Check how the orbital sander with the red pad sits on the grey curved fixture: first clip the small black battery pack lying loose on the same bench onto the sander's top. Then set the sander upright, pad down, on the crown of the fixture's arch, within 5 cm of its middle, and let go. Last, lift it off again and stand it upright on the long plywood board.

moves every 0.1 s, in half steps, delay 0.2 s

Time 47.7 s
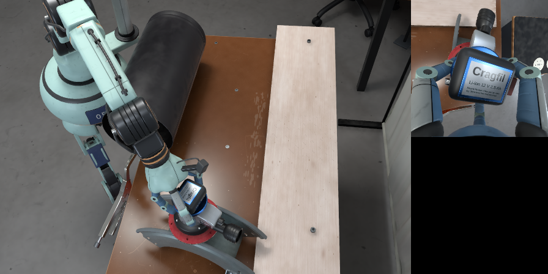C555 R469716351531590470434498425068t500454648i538522647m468518647e408648445

Rt500524494m510494498
Rm511493497
Rt500523494
Rt500523494m510492497
Rt500524494
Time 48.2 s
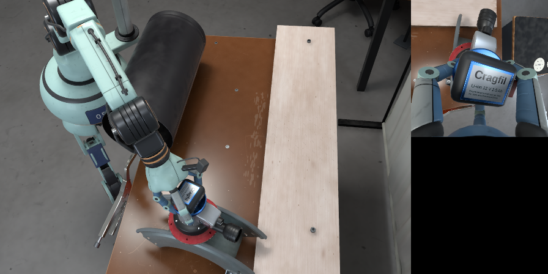C555 R470716351531591471434498425060t500457647i533523647m473517648e408648445

Ri492491498
Ri492492498m511491496
Rt500524493m512489495
hold
Rt500524493
Rt500525493
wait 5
R499496498
R499492498
R499488498
R499484498
R500480500
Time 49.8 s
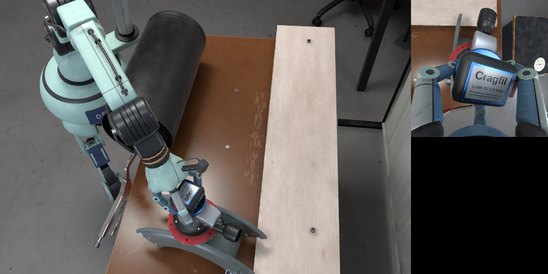C555 R469716351530591471434498425059t500458647i533523647m474517648e408648445

R500478500
R499476502
R499476502
R497472503
R497474503
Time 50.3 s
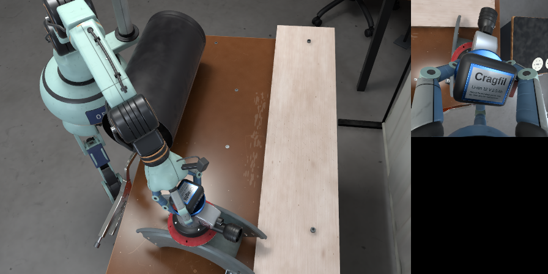C555 R470713351530591471434498425059t500460647i533524647m475518648e408648445

R497478503
R499486502
R499490502
hold
hold
